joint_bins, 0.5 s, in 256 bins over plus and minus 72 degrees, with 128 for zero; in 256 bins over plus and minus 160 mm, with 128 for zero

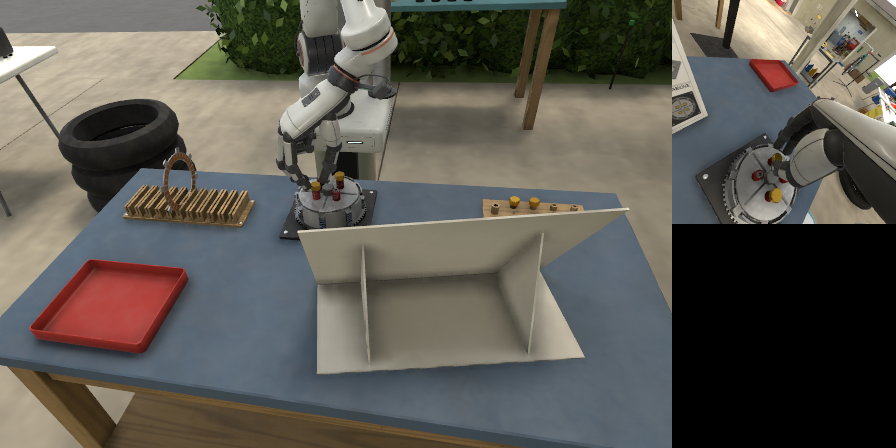R joints -25 7 114 -63 76 90, 551 86 118, 1 0 -100, 43 -90 0, 19, tips 22 46 177, 34 87 178, 9 87 178, -14 57 94, -31 56 85. Torso joints 475. Base. Camera 1304 316 636, -75 -19 -64, -19 98 -7

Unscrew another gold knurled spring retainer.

137 161 82 132 201 162 35 128 128 128 128 128 128 128 128 128 128 128 128 128 128 128 128 128 128 128
